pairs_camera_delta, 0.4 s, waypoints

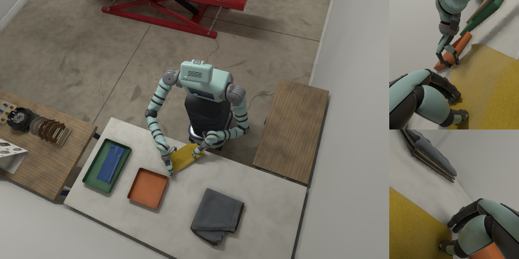R -160 302 1581, 16 63 76, 16 74 -65, 23, tips 13 21 104, 18 57 105, 3 57 105. L 13 184 1608, -15 54 83, 76 -47 45, 22, tips 12 -23 105, 18 -57 105, 4 -57 105. Base. Camera 1580, -10 -36 -93

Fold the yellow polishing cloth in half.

R: position x=+29 y=+21 z=-8 rotation rx=-1.0 ry=-2.5 rz=-7.0 grip=+2 thumb thumb_x=+1 thumb_y=-2 thumb_z=+1 index index_x=+0 index_y=-1 index_z=+0 middle middle_x=+0 middle_y=+0 middle_z=+0 | L: position x=+4 y=-8 z=+5 rotation rx=-0.8 ry=-2.9 rz=-7.5 grip=+8 thumb thumb_x=+1 thumb_y=+9 thumb_z=+0 index index_x=+0 index_y=+0 index_z=+0 middle middle_x=+0 middle_y=+0 middle_z=+0 | base forward=+0 left=+0 turn_left=+0.0
